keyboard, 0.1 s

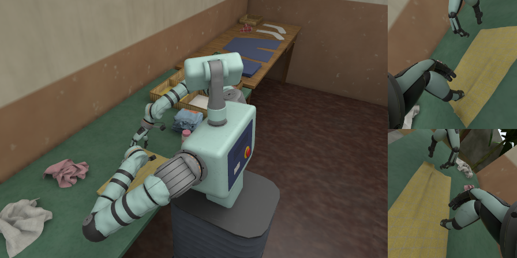R -244 910 1046, 0 100 0, -80 0 -60, 35, tips 13 15 105, 18 63 105, 4 64 105. L -266 912 874, 0 100 1, 71 1 -71, 35, tips 13 -15 104, 18 -63 105, 3 -64 105. Base. Camera 1016, 1 60 80, 100 -2 0

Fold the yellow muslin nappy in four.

R> a10 s4 q3 L> d5 w7 q2 x1
